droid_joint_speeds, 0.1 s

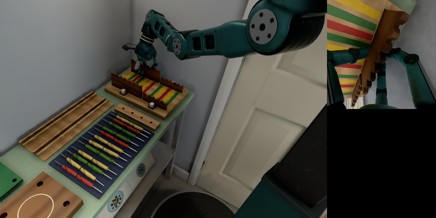R joints 11 52 42 25 -100 64, 644 -91 65, 17 -23 -96, 26 -93 27, 29, tips 0 -35 140, 15 9 155, -14 8 154. Torso joints 653. Base. Camera -108 453 653, 54 -50 -67, -60 -79 10

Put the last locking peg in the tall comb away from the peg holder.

[0.00, 0.00, -0.04, 0.00, 0.04, -0.02, 0.90, 0.000, 0.000, 0.000, 0.000, 0.000, 0.000, 0.000, 0.000, 0.000, 0.000, 0.000, 0.000, 0.00]
